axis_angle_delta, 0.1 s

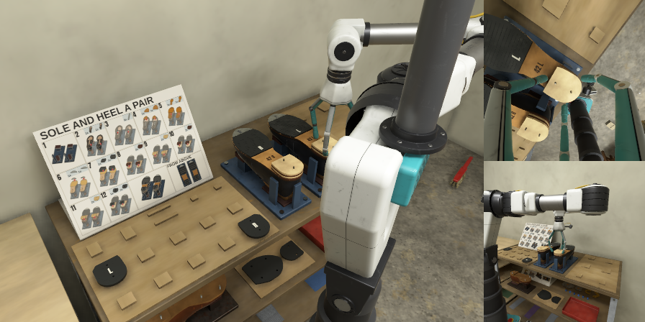R 224 -402 153, -1 -2 -100, -95 31 0, 80, tips 0 -46 199, 40 23 199, -40 23 199. Base. Camera -67 510 823, 42 -66 -62, -84 -54 0

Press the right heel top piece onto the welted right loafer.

position: 0.1 0.4 0.5; gripper: 8.1; thumb: 0.0 -0.2 0.0; index: 0.2 0.1 0.0; middle: -0.2 0.1 0.0
base: 0.0 0.0 0.0
